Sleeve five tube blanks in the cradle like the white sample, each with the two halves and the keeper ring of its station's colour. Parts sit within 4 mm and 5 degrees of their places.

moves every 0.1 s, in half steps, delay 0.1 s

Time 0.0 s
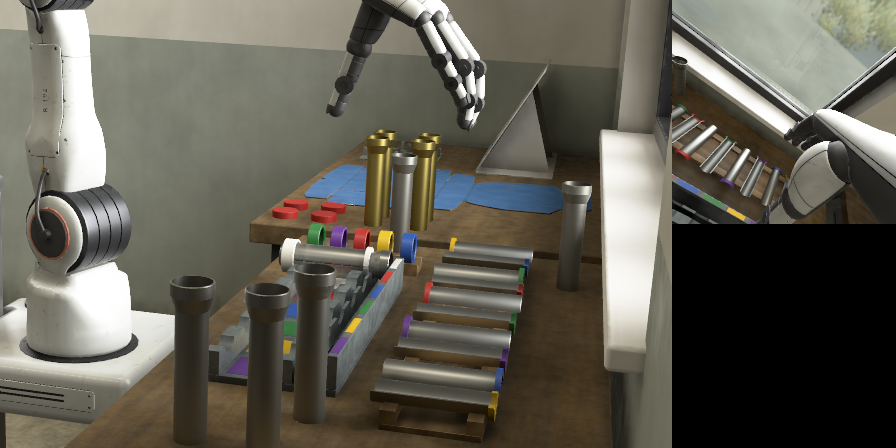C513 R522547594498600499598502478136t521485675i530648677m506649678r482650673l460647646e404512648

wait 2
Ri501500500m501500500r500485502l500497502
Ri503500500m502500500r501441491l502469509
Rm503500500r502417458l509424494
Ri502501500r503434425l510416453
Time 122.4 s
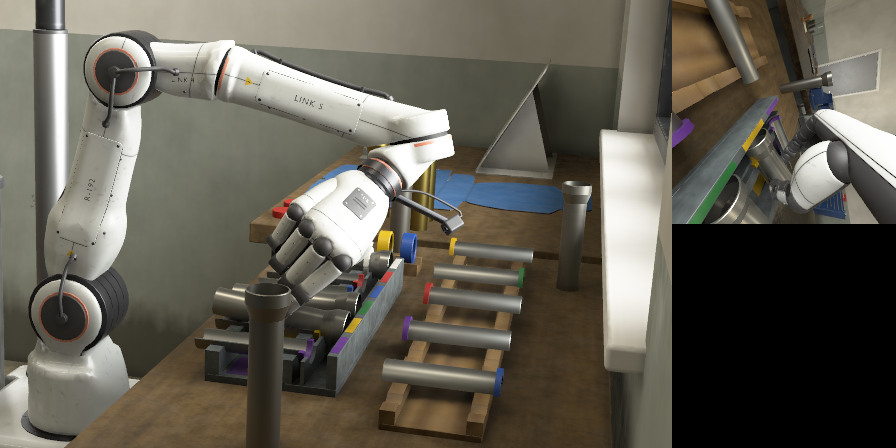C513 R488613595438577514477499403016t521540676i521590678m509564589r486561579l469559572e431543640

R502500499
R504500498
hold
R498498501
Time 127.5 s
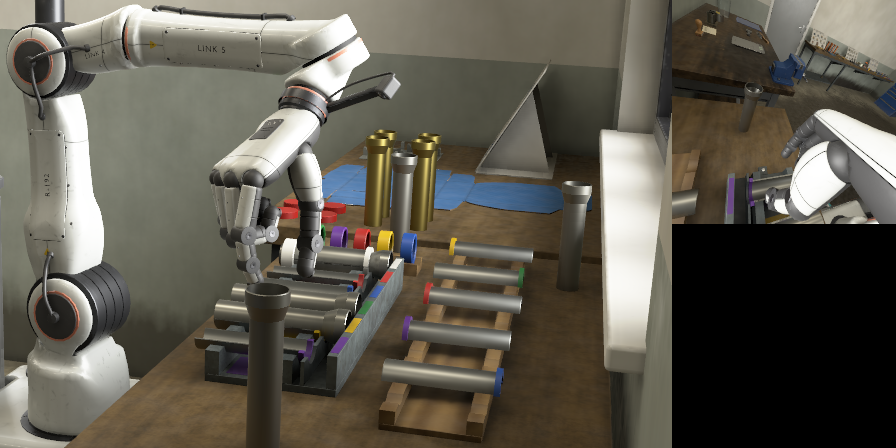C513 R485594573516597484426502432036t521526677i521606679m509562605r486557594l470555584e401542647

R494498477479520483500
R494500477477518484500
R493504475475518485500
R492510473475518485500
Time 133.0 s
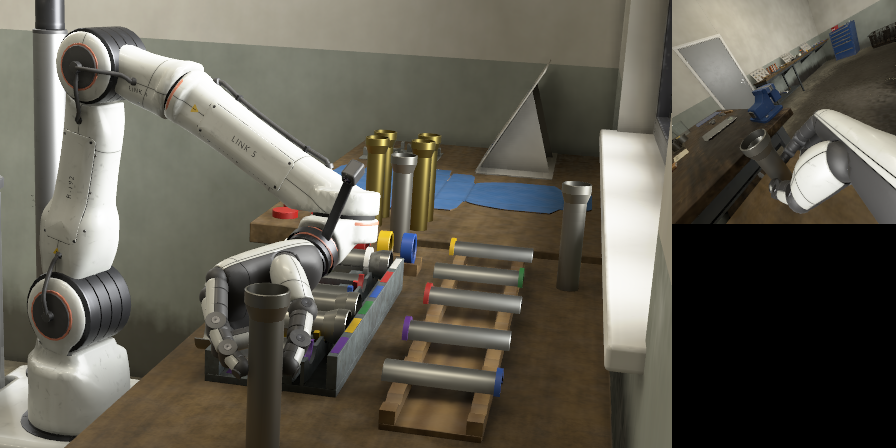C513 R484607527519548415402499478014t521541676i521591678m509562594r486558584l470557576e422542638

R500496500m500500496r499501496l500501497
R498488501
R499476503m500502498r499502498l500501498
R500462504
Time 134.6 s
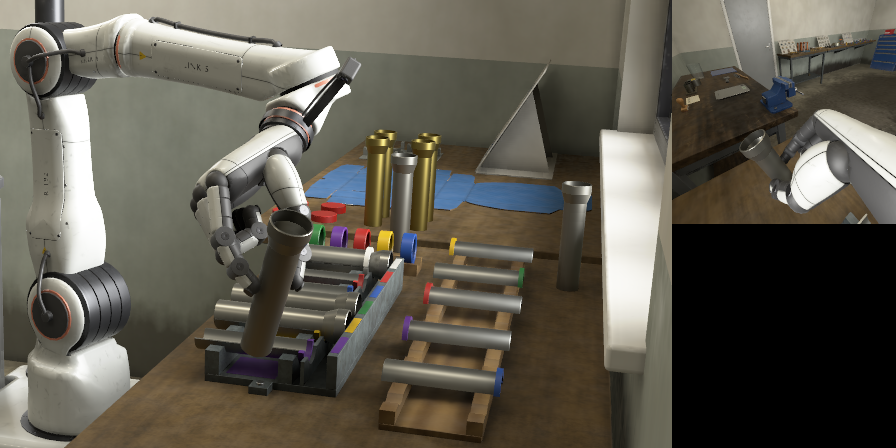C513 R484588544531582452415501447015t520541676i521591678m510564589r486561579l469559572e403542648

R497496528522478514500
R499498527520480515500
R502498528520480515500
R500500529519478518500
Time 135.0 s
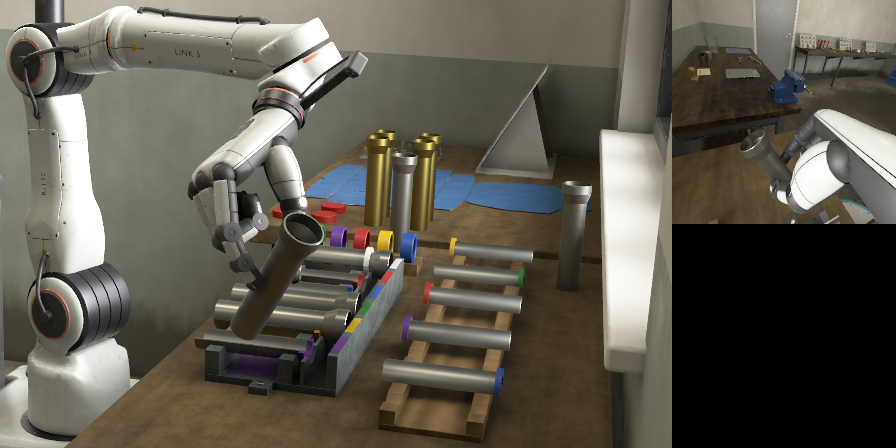C513 R484588551527592471425501434015t521541676i521591678m510564589r486561579l469559572e402542649

R500502529519478518500
R501504530517478518500
R501504530516478519500
R500504529516478519500
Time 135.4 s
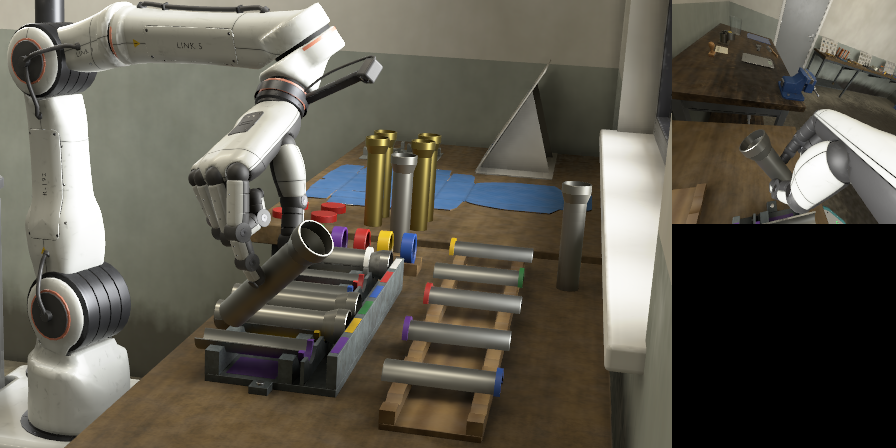C513 R483589559517598487437501422015t521541676i521591678m510564589r486561579l469559572e403542648

R501504526516478519500
R500504529514478520500
R499504531514478520500
R501506530512478521500
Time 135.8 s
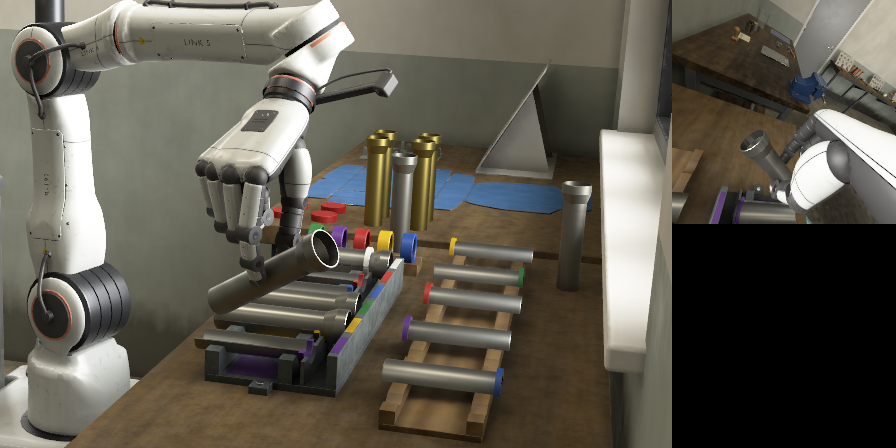C513 R482591566502600500451501413015t521541676i521591678m510564589r486561579l469559572e404541647

R504508529513478523500
R504510529511478524500
R504514527509480524500
R503518525510482526500
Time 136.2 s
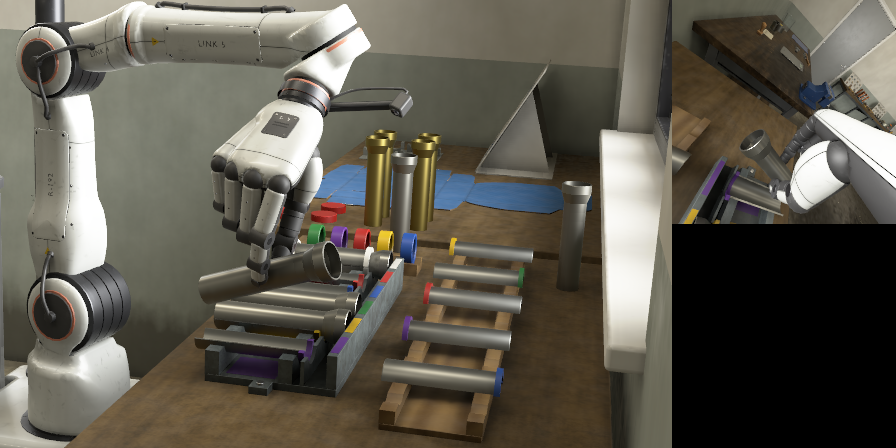C513 R482593572484598506466500406015t521541676i521591678m510564589r486561579l469559572e407541645

R504524522510484526500
R504532518508488527500
R506538513507492525500
R507538506506496523500
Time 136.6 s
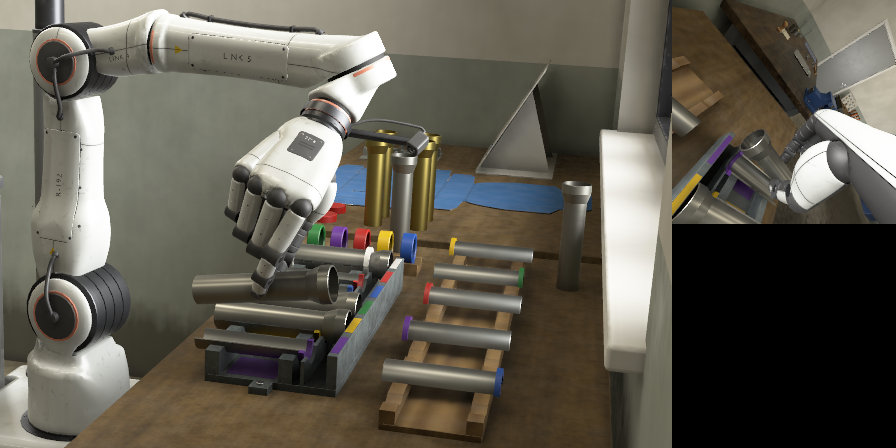C513 R482600576463592509475500403015t521541676i521591678m510564589r486561579l469559572e414541642

R504536500505498520500
R501528497502500514500
R500520500502500510500
R500508500
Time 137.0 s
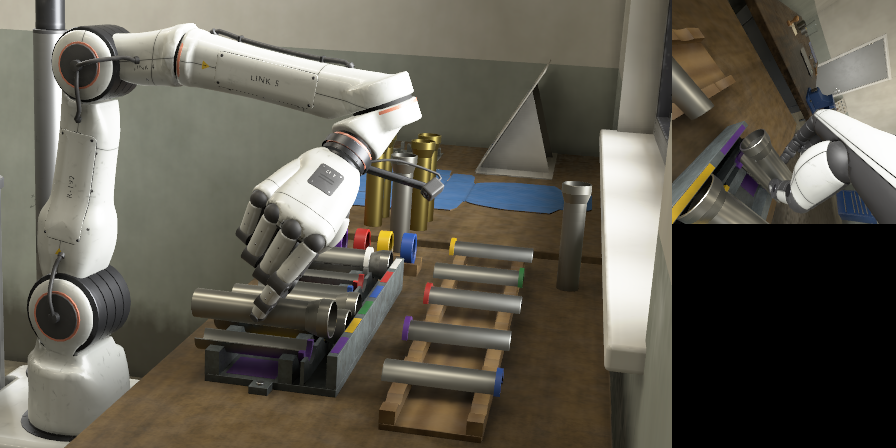C513 R482606576452587511476499403015t521541676i521591678m510564589r486561579l469559572e421541640

hold
hold
hold
R500500500
R501502502
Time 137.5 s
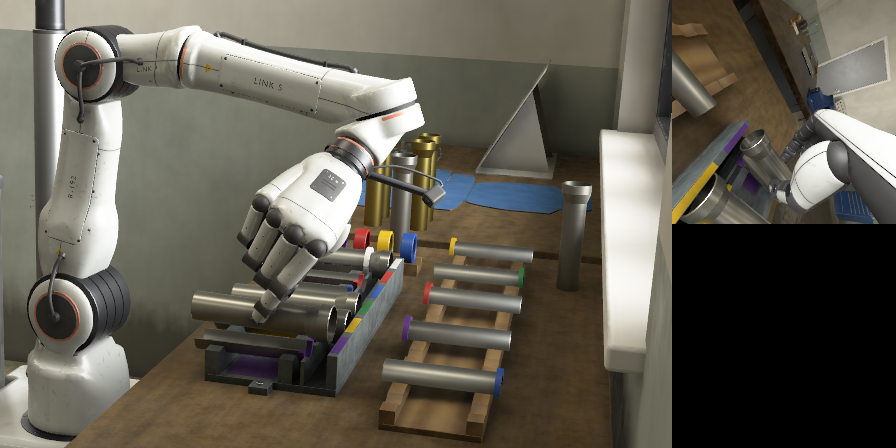C513 R483607576452587511476499403015t521541676i521591678m510564589r486561579l469559572e421541640

R500504500
R499504498
R497506499
R497508499499500498500
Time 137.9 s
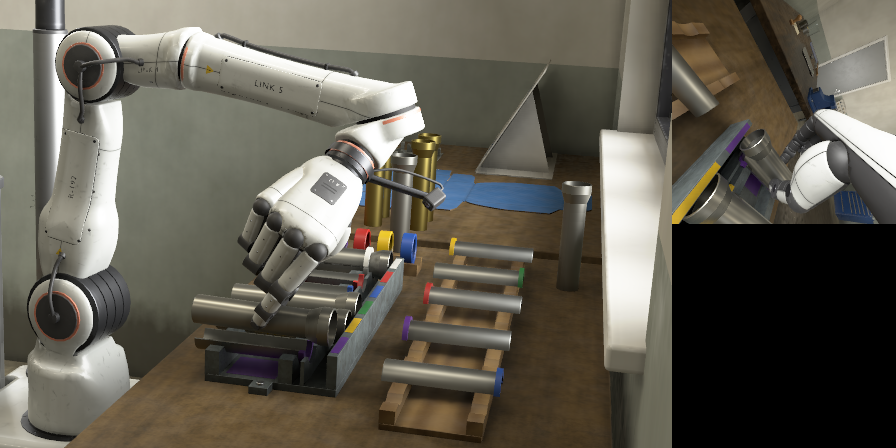C513 R483608576452587511476499403015t522541676i521591678m510564589r486561579l469559572e421541640

R498508501
R501508502
R500508500
R498508501
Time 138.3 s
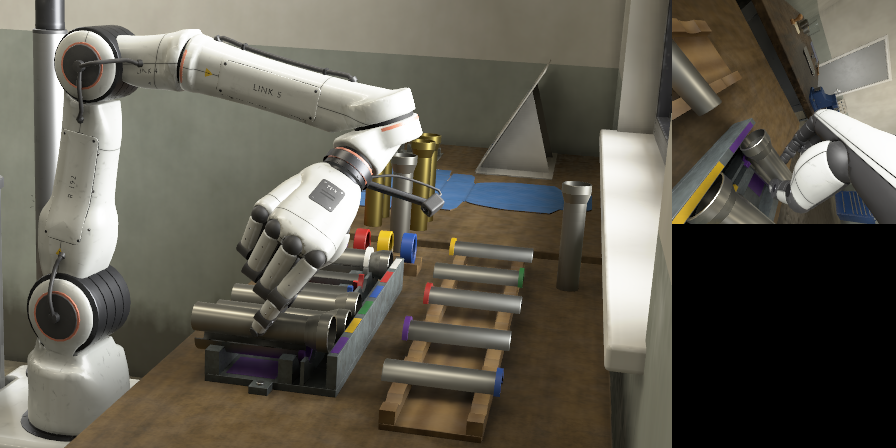C513 R483610576452587511476499403015t522541676i521591678m510564589r486561579l469559572e421541640

R498508501
R502508499
R504508498
R505504497
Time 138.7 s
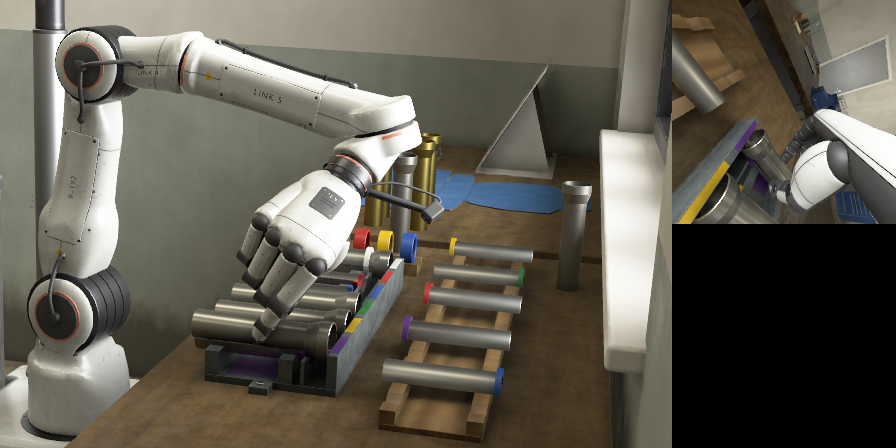C513 R483613576452587511476499403015t521541676i521591678m510564589r486561579l469559572e422541640

R505500497
R498498501
R498496501
hold
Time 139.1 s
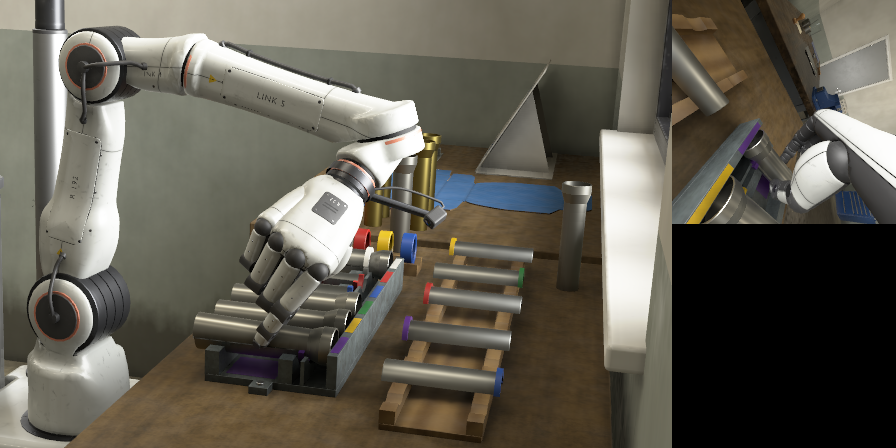C513 R483613576452587511476499403015t521541676i521591678m510564589r486561579l469559572e422542639

hold
hold
hold
R498500501t501519495i503480494
Rt500509498i501491498
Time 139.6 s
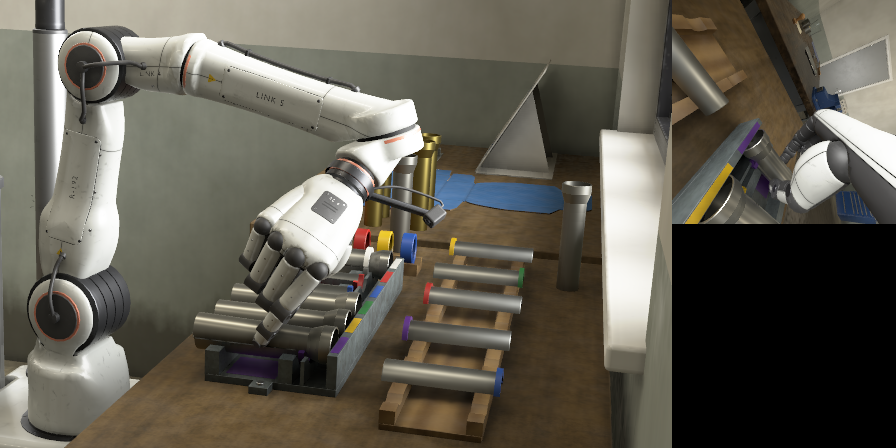C513 R483613576452587511476499403015t521541676i521591678m510564589r486561579l469559572e422542639

R499498498t500499500i500501500
R499496498
Rt500498500i500502500
Rt500498500i500502500
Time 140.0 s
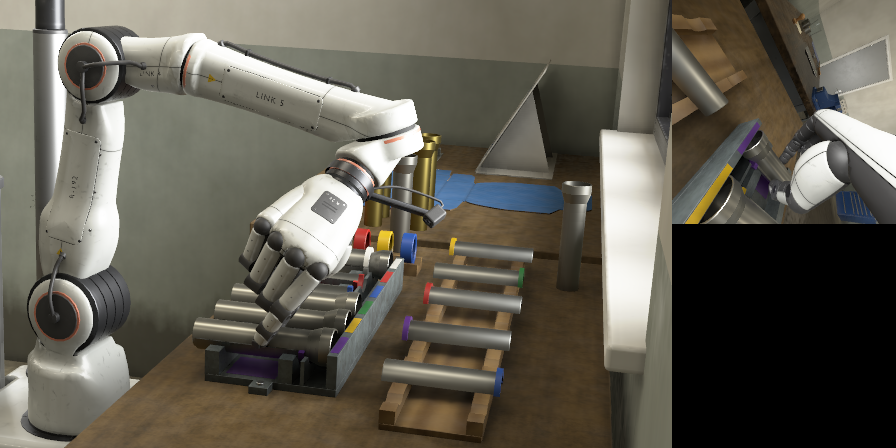C513 R483613576452587511476499403018t521539676i521593678m510564589r486561579l469559572e422542639

Rt500496500i500504500
Rt500494500i500507500m500499507r500498506l501498505
Rm499499508r500498505l500498504
Rm499501510r500497509l501498508
Rm500500504r500500506l500499504
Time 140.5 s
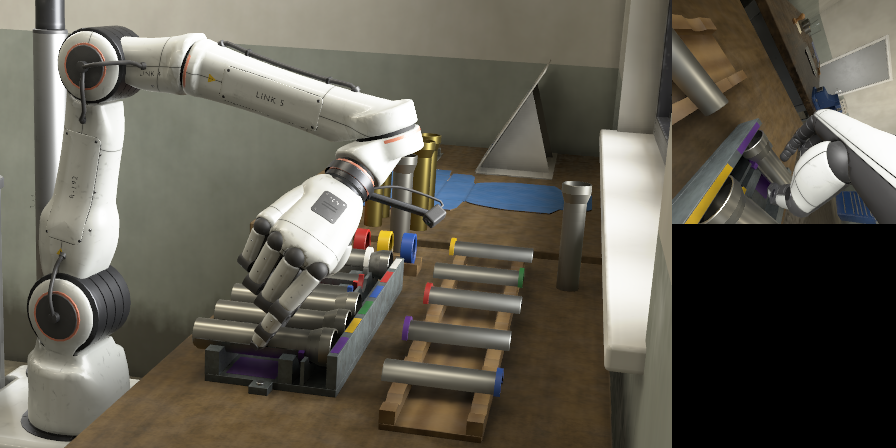C513 R483613576452587511476499403027t521533676i521600678m509562596r486559584l469557576e422542639

Rm500500503r500500505
Rm500500503r500500503l500500502
Rr500499504
Rm500500503l501500502
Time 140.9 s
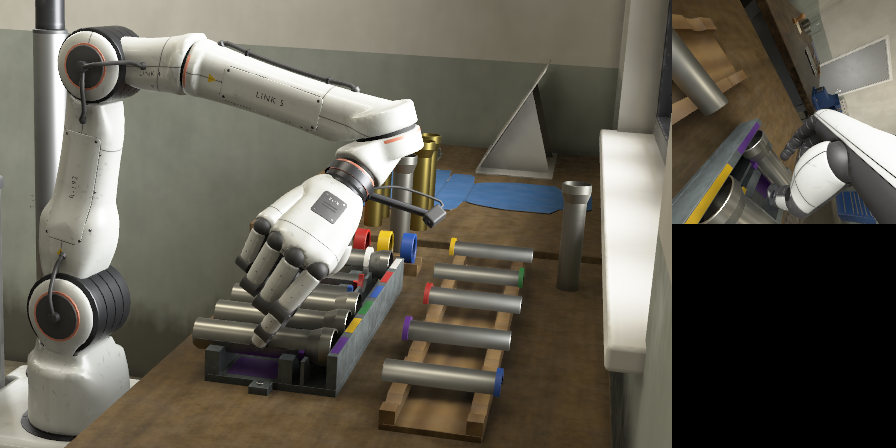C513 R483613576452587511476499403028t521532676i521601678m509563601r486558591l469556581e422542639

Rm500500503l501500502
hold
Rm500500502l500499502
R498494501m500499502
R498480501e500482500
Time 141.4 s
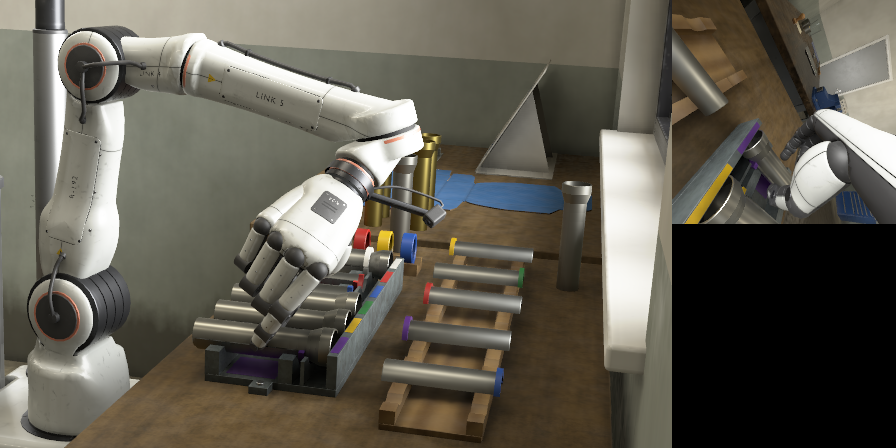C513 R483613576452587511476499403028t521532676i521601678m509562605r486557594l470556584e422542639

R500462500e500464500
R500450500e500456500
R500450500e500458500
R500456500e500460500
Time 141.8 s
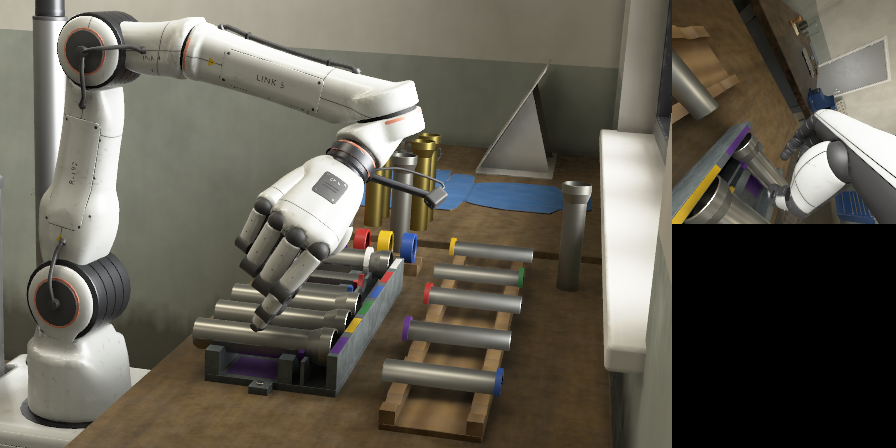C513 R483604576452587511476499403027t521532676i521601678m509561606r486557594l469555584e422533639

R497460499e500460500
R497458499e500460500
R500460500e500460500
R500470500e502460499
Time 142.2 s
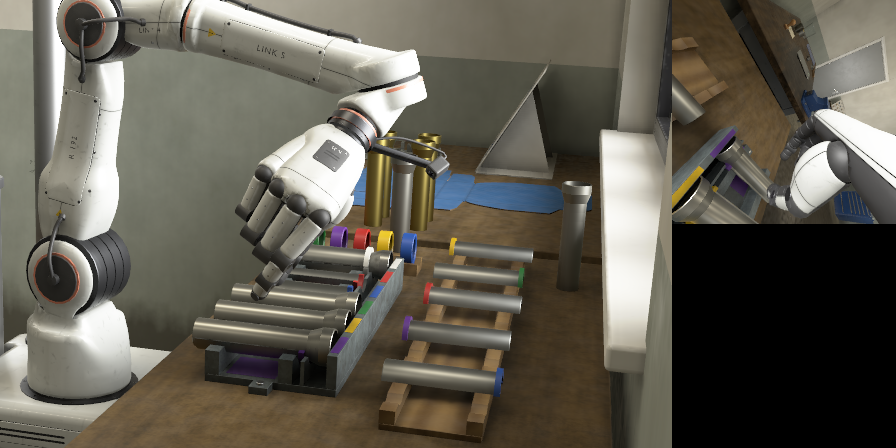C513 R483595576452587511476499403027t521532676i521601678m509561606r486557594l469555584e422524639

R498486501
hold
hold
hold
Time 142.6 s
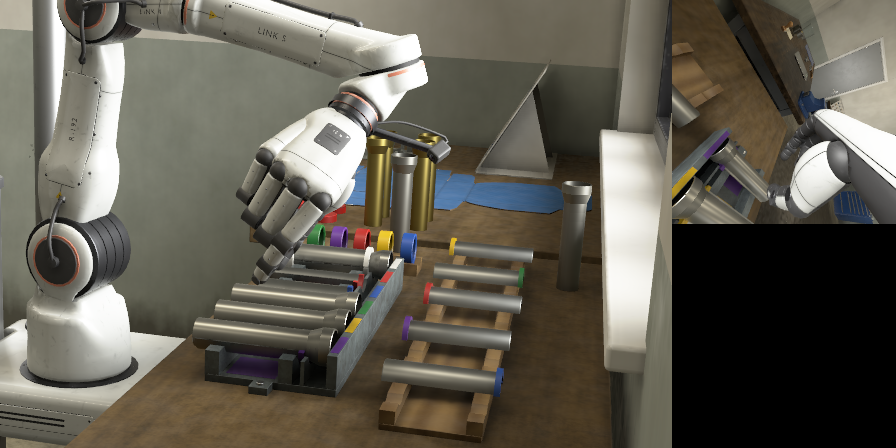C513 R483593576452587511476499403027t521532676i521601678m509561606r486557594l469555584e422521639

hold
R501500511499498498500t501502500i500497500
R502502523498498496500t501507500i500491500
R505502535497500493500t500511500i500487500
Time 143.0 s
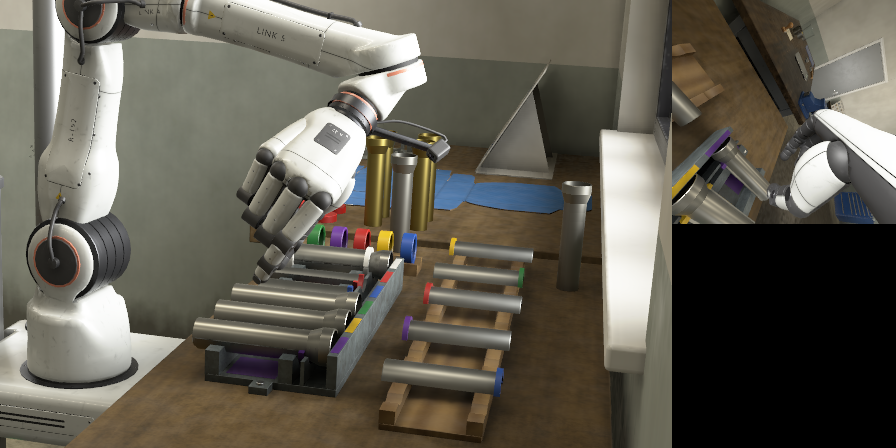C513 R484593578453588510477499403023t521535676i522597678m509561606r486557594l469555584e420521640

R508502545497500488500t500511500i500492499
R509504558498500486500t500504500i501494499
R507506567497500484500t500502500i500497500
R508506574496498482500t500499500i500501500
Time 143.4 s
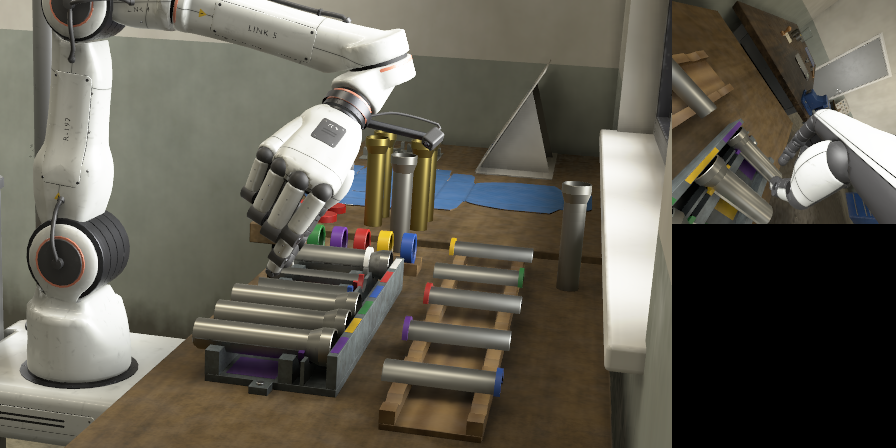C513 R486595590462592507477498403009t521544676i522587678m509561606r486557594l469555584e413521643

R508506580496498482500t500505499i500496499m500500499r500500499l501500499
R512506583496500482500t500501500i500499500m499500500r500499500l501500500
R513506580498500481500t500503499i500498499m500500499
R510506579498500481500t501511497i502490497m500500496r500500497l500501498
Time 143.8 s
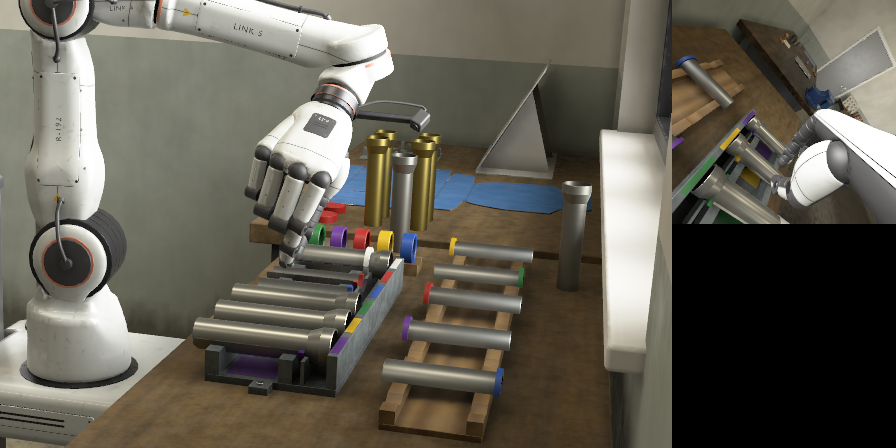C513 R489596608476597502478496403005t522547676i522585677m509561605r486557594l470555584e406521643

R510508579498498481500t502519494i503482494m500499495r500500496l501500496
R511510581498498481500t501517495i502484495m500500495r500500496l501501496
R512514583498500481500t499490504i498511504m500501504r500500503l500500503
R510522575499500483500t499489504m500500503r500500503l500500503
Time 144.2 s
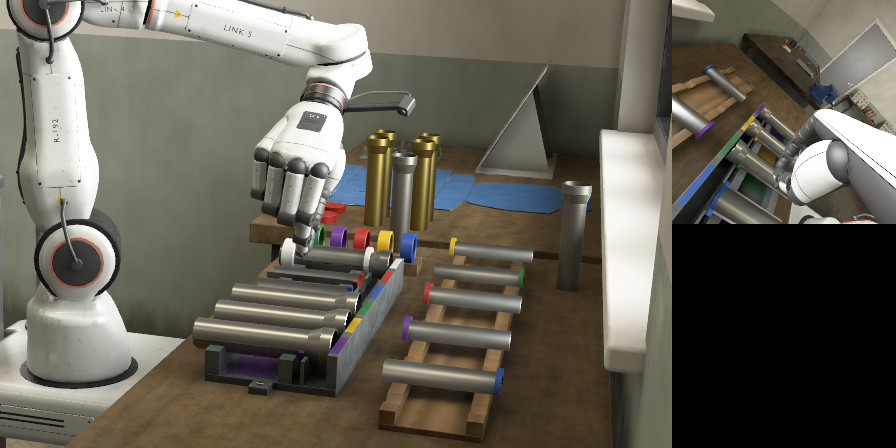C513 R493599625490599497478495403000t522557674i524576675m509561601r486557591l470556581e402521641

R506532561500500487500m500500503r500500503
R502540537502500490500m500500502l500500501
R499542518
R500536504
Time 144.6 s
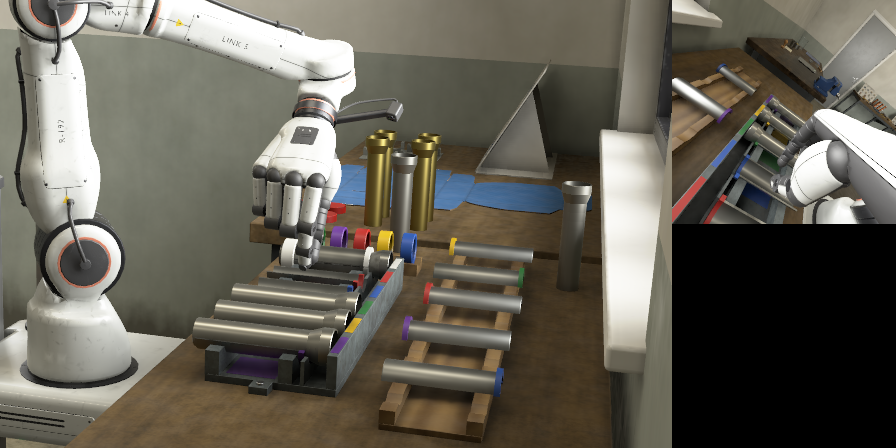C513 R494607635498600496478495403005t521547677i522586678m509562605r486557593l470556584e404521640

R499524498
R499512498
hold
hold
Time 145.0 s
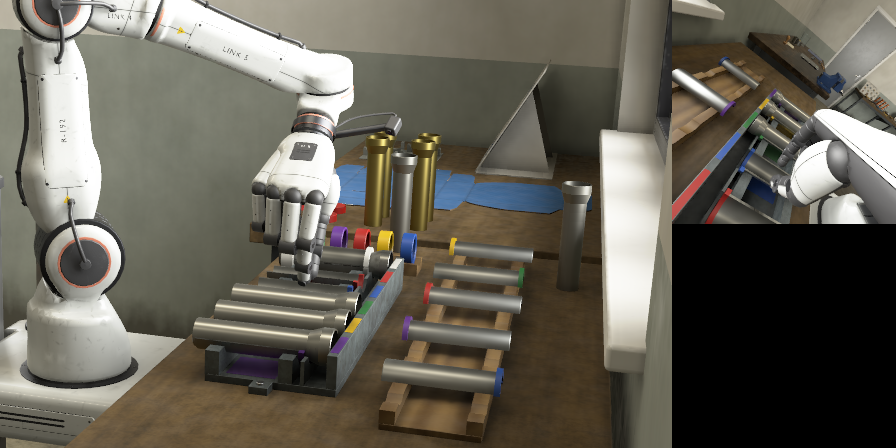C513 R494611635497600497478496403006t522547677i522586678m509562606r486557593l470556584e404521640

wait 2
R500500500
R500502500498500501500
R500504500496500502500
R500504500496500502500
R498504501496500500500
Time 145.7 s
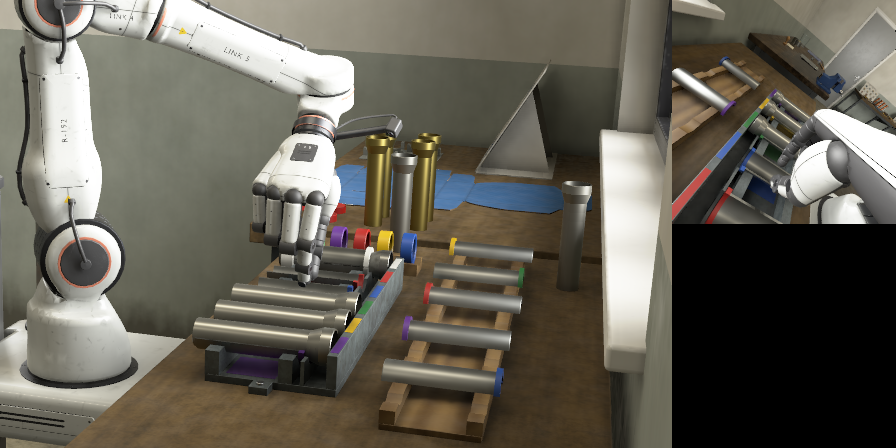C513 R494612635497600495478495403006t522547677i522586678m509562606r486557593l470556584e406521641

R498506501
R500508500
R501508497
R499506498
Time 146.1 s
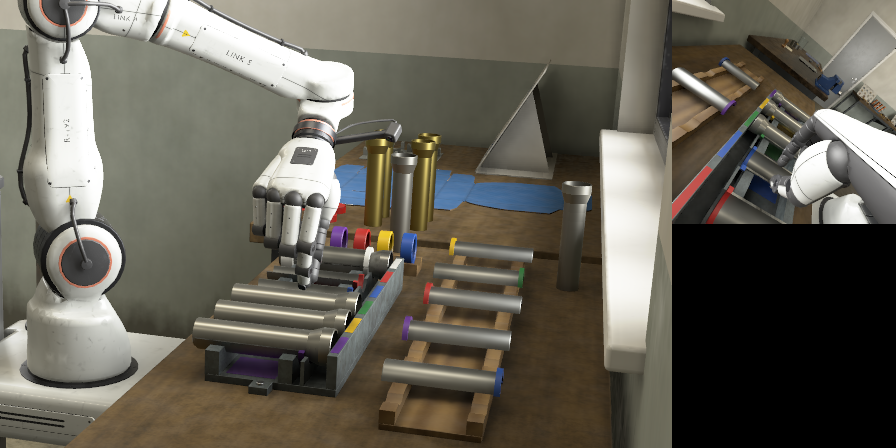C513 R494613635497600493478493403006t521547677i522586678m509562606r486557593l470556584e407521641

R499504498
R499500498
hold
hold
Ri499500500
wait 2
R500494500t500500499
R499486498
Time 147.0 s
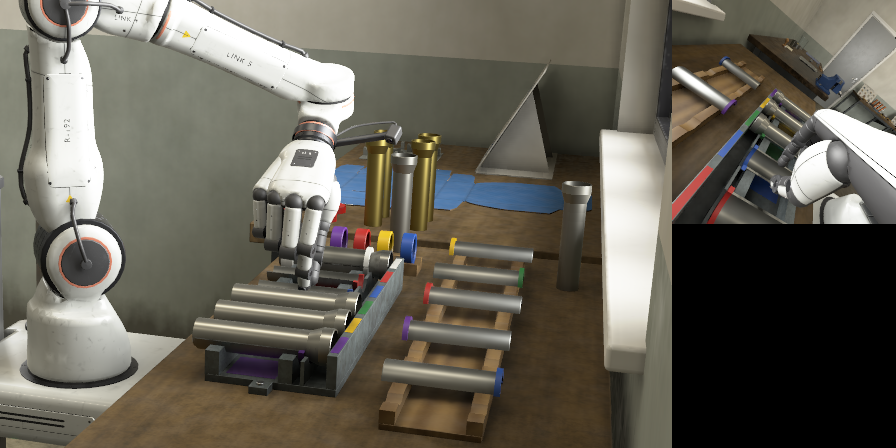C513 R494613635497600494478493403006t521547677i522586678m509562606r486557593l470556584e406521641

R499478498
R497476499
R498484501t500500501
hold
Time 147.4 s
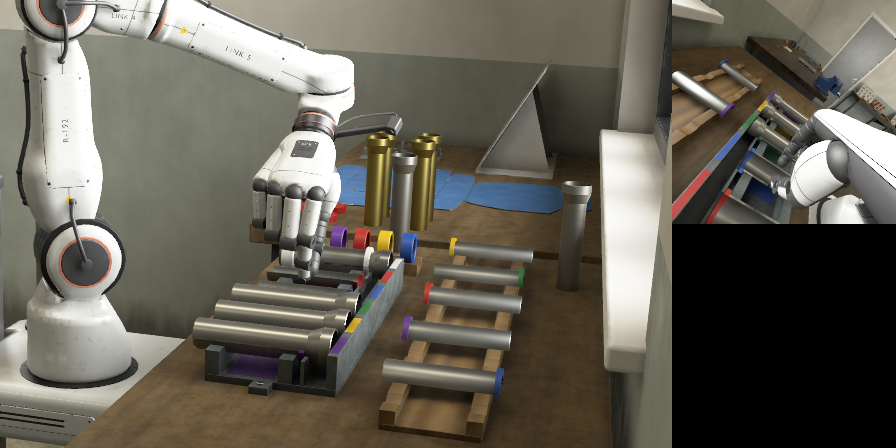C513 R494609635497600494478493403006t521547676i522586678m509562606r486557593l470556584e405521640

hold
hold
R499490498501500497500t500498500i500502500
R499482498501500493500t500492500i499508500
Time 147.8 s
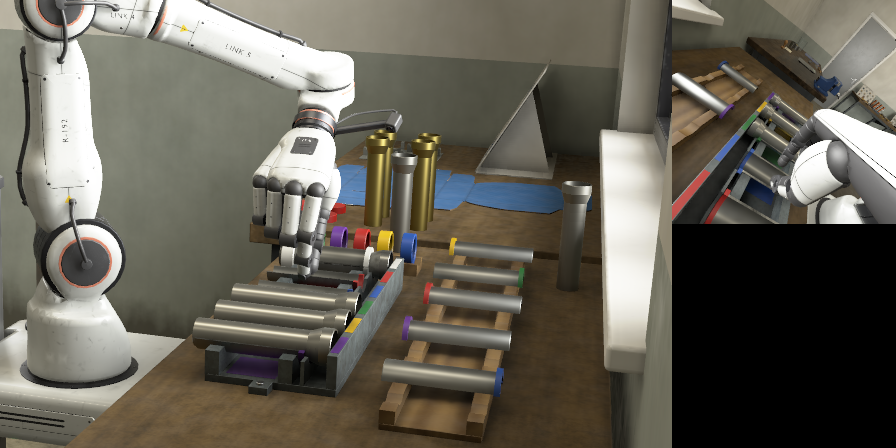C513 R494608635498600494478493403006t521546677i522586678m509562606r486557593l470556584e404521640

R498472501502498486500t500487500i499513500
R498468505502498481500t500484500i500516500
R499462518501498478500t500487500i500513500
R505458535499496474500
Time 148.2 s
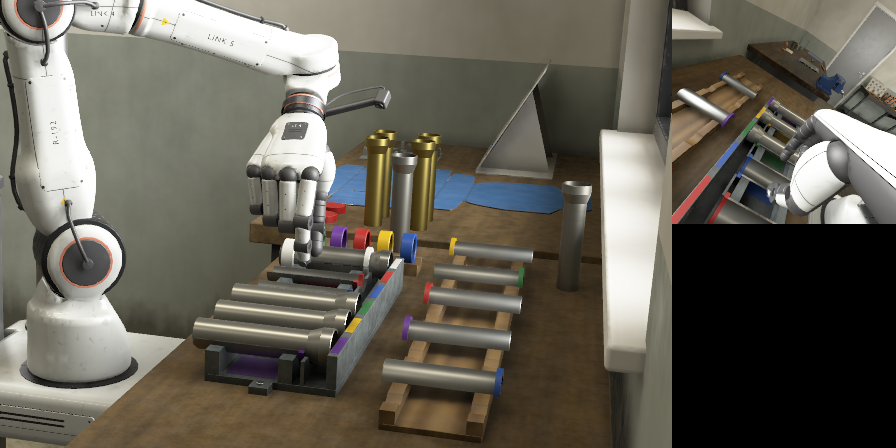C513 R495601637511599495479497402032t521529677i522604678m509562606r486557593l470556584e397523636

R505456555498494472500
R502456567497494470500
R508458574497494470500
R511462576497492470500
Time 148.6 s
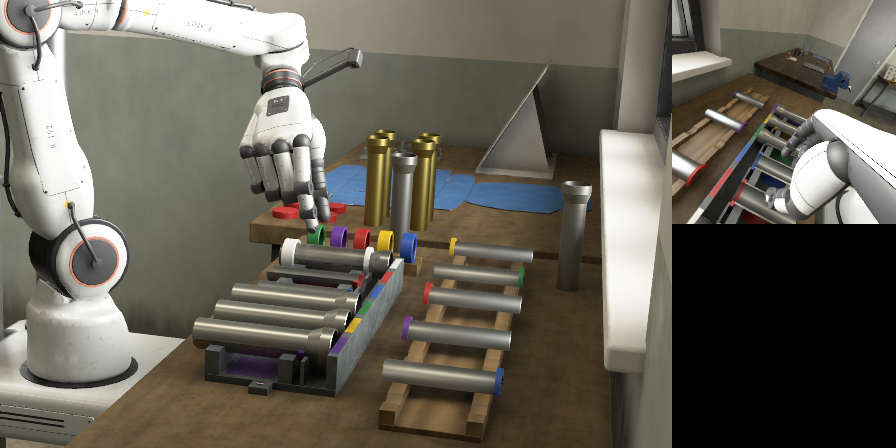C513 R497591651534594493483499402036t521526677i521606678m509562606r486557593l470556584e395524630

R511468576498492472500
R509472577501492473500
R512482583501492478500
R513492585501492482500
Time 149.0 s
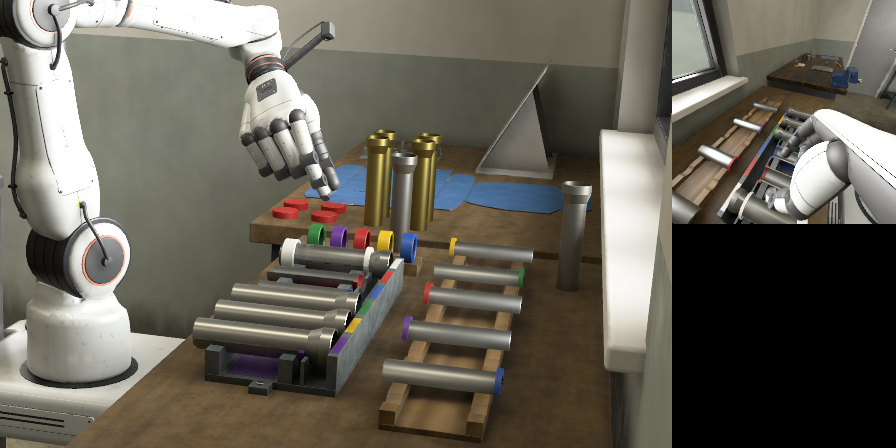C513 R501585669552585493488500401037t521526677i521606678m509562606r486557593l470556584e402522630

R512500587500492485500
R510504588500492487500
R507506587501492488500
R504506584500492487500
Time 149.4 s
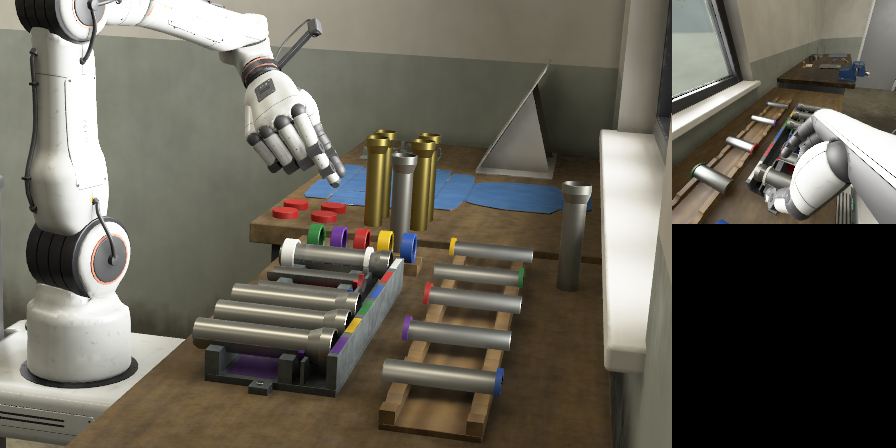C513 R503585689561579495493499400037t521526677i521606678m509562606r486557593l470556584e410521640

R505504582500492487500
R507504583501492488500
R507502583501492488500
R507502583500492487500
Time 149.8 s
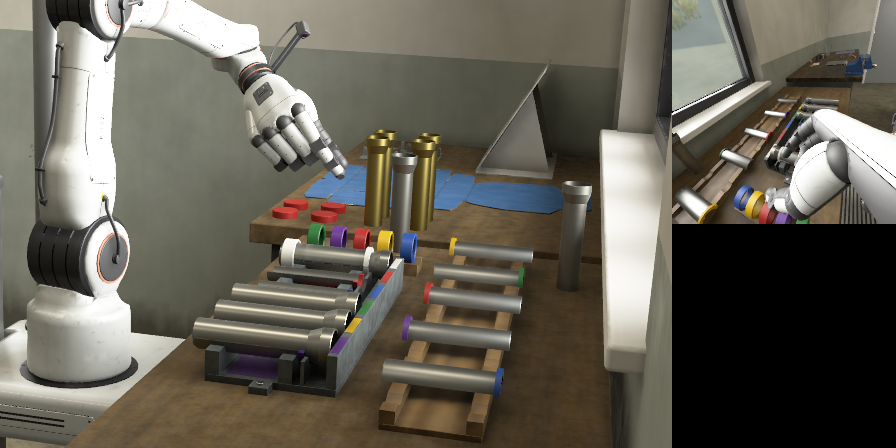C513 R505585707569572497497499400037t521526677i521606678m509562606r486557593l470556584e417522652

R513506585500492487500
R519516584500492487500
R523524579501492488500
R525532579503492488500
